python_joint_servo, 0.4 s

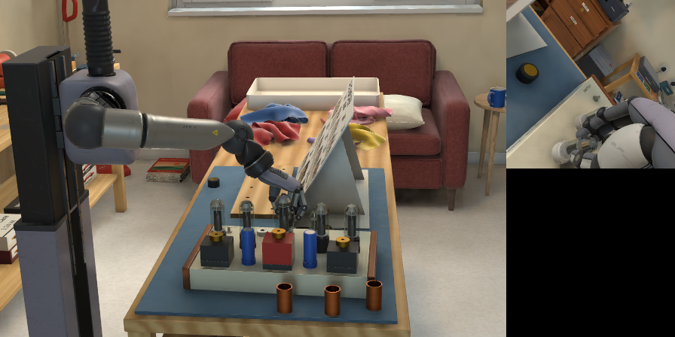R joints 136 72 37 107 -104 -47 39, 525 -303 96, 2 -2 -100, 100 0 2, 11, tips 12 27 104, 19 50 105, 4 51 104, -8 36 47. Torso joints 731. Base. Camera 669 -1847 718, -13 94 -31, 99 13 -3
arm.servo_j([2.381, 1.262, 0.649, 1.868, -1.813, -0.822, 0.675])
arm.gripper.move(0.011)
arm.move_thumb(0.012, 0.027, 0.104)
arm.move_index(0.019, 0.050, 0.105)
arm.move_middle(0.004, 0.051, 0.104)
arm.move_ring(-0.008, 0.036, 0.047)
torso.move(0.731)
base.move(0.000, 0.000, 0.000)

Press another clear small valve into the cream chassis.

arm.servo_j([2.380, 1.262, 0.648, 1.868, -1.816, -0.821, 0.676])
arm.gripper.move(0.019)
arm.move_thumb(0.012, 0.022, 0.104)
arm.move_index(0.019, 0.055, 0.105)
arm.move_middle(0.004, 0.056, 0.105)
